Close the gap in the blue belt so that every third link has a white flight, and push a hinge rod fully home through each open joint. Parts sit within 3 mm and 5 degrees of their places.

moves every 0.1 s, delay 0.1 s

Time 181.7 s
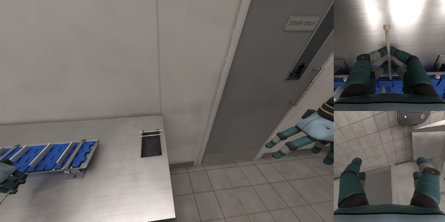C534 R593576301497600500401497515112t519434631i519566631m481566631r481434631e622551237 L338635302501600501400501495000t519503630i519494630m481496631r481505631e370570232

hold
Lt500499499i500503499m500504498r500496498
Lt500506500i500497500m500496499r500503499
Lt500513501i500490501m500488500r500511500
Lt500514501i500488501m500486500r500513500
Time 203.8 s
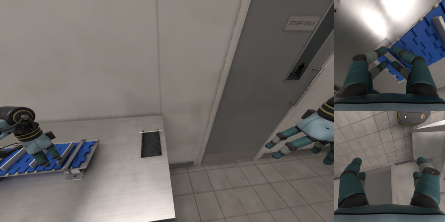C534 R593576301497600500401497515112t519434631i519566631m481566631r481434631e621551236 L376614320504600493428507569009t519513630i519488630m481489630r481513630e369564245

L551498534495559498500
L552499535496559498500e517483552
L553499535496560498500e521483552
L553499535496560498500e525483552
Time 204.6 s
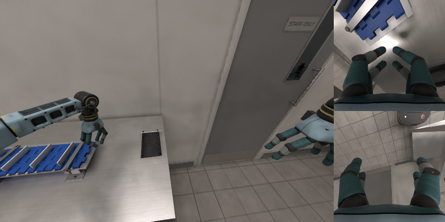C534 R593577301497600500401497515112t519434631i519566631m481566631r481434631e621552236 L410614343489598484555519581012t519514632i519485631m481486631r481515631e382554280

L554501534500560504500
L554499534501560504500
L553499534501560505500e541494529
L552499535501559504500e541495526
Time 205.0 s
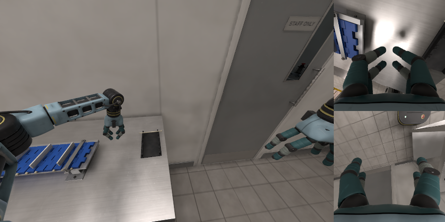C534 R593577301497600500401497515112t519434631i519566631m481566631r481434631e621552236 L427614355477597494593524526012t519514632i519485631m481486631r481515631e395553293

L551500535501560504500e539496522
L550500534502560504500
L546502531502560504500
L542503528502558504500
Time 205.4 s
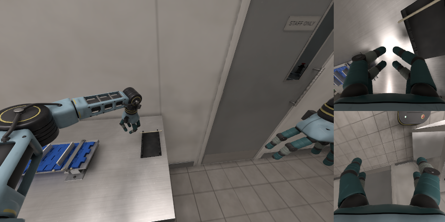C534 R593577301497600500401497515112t519434631i519566631m481566631r481434631e621552236 L444615368474596512587528460012t519514632i519485631m481486631r481515631e408551301

L541508528502552504500
L541514529503545503500
L540525530504541501500
L537534528504539500500
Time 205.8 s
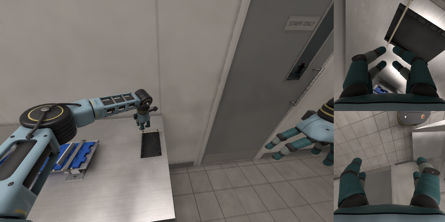C534 R593577301497600500401497515112t519434631i519566631m481566631r481434631e621552236 L459618379481595526549532419012t519514632i519485631m481486631r481515631e418553305

L529536523504533500500
L519532516503526500500
L510528509503516500500
L503525504
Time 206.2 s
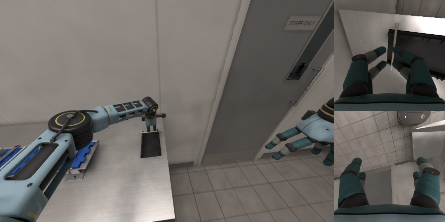C534 R593577300497600500401497515112t519434631i519566631m481566631r481434631e621552235 L470629386492594533516534407012t519514632i519485631m481486631r481515631e427560308

L500518501
hold
hold
L498500499
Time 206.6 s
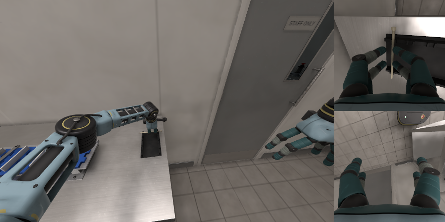C534 R593577300497600500401497515112t519434631i519566631m481566631r481434631e621552235 L471635387494593535512536407012t519514632i519485631m481486631r481515631e429564308

hold
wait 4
L497499499
hold
hold
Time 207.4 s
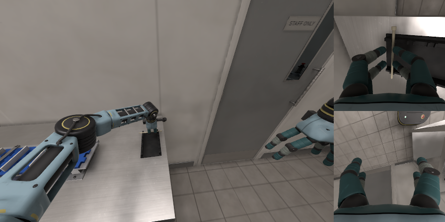C534 R593577300497600500401497515112t519434631i519566631m481566631r481434631e621552235 L470635387494593535512536407012t519514632i519485631m481486631r481515631e428564308

hold
hold
L498506498
L498512498499500500500
L498516498
